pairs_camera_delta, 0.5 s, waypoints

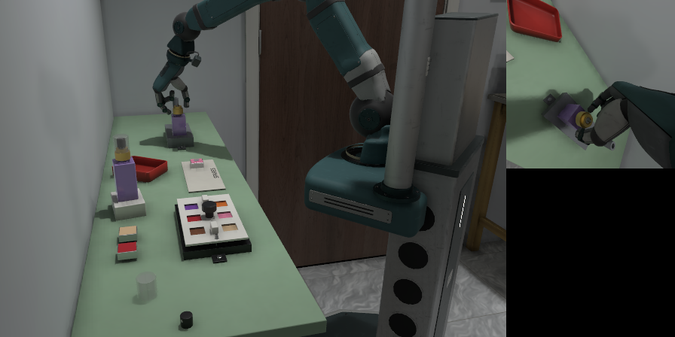R -224 -180 1312, 27 72 64, -93 36 -1, 24, tips 15 20 124, 15 74 125, 6 43 74. Camera 1218, 0 -93 -36

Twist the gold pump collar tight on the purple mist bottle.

position x=+1 y=-4 z=-5 rotation rx=+14.8 ry=-36.3 rz=-22.8 grip=+1 thumb thumb_x=+0 thumb_y=+0 thumb_z=+0 middle middle_x=+0 middle_y=+0 middle_z=+0
